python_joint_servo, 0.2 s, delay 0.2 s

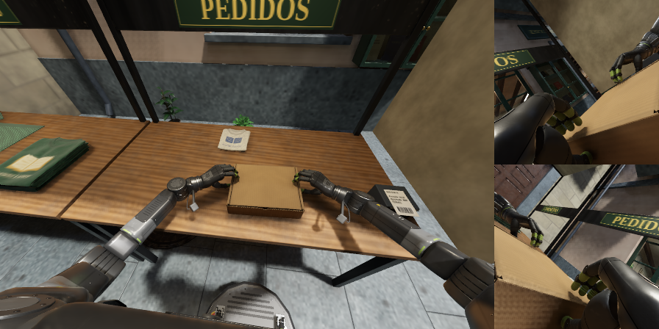R joints 38 46 -62 73 -9 38 62, 524 -161 893, 38 64 -67, 35 57 74, 39, tips 15 20 124, 21 74 126, 4 74 125, -12 74 122, -27 76 110. L joints 19 32 -28 81 124 -38 -91, 516 125 893, 41 -61 -67, -38 56 -74, 40, tips 15 -19 124, 21 -74 126, 4 -74 125, -12 -75 121, -27 -77 109. Torso joints 369. Base. Camera 73 10 1463, 69 8 -72, 11 -99 0
right.servo_j([0.664, 0.808, -1.084, 1.270, -0.161, 0.670, 1.074])
right.gripper.move(0.039)
right.move_thumb(0.015, 0.020, 0.124)
right.move_index(0.021, 0.074, 0.126)
right.move_middle(0.004, 0.074, 0.125)
right.move_ring(-0.012, 0.074, 0.122)
right.move_little(-0.027, 0.076, 0.110)
left.servo_j([0.331, 0.564, -0.487, 1.407, 2.172, -0.668, -1.588])
left.gripper.move(0.040)
left.move_thumb(0.015, -0.019, 0.124)
left.move_index(0.021, -0.074, 0.126)
left.move_middle(0.004, -0.074, 0.125)
left.move_ring(-0.012, -0.075, 0.121)
left.move_little(-0.027, -0.077, 0.109)
torso.move(0.369)
base.move(0.000, 0.000, 0.000)

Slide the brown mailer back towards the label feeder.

right.servo_j([0.660, 0.802, -1.081, 1.270, -0.157, 0.670, 1.072])
right.gripper.move(0.025)
right.move_thumb(0.020, 0.023, 0.124)
right.move_little(-0.028, 0.076, 0.110)
left.servo_j([0.329, 0.554, -0.485, 1.405, 2.177, -0.669, -1.592])
left.gripper.move(0.025)
left.move_thumb(0.021, -0.027, 0.124)
left.move_index(0.021, -0.074, 0.125)
left.move_middle(0.004, -0.074, 0.126)
base.move(-0.003, -0.012, 0.000)
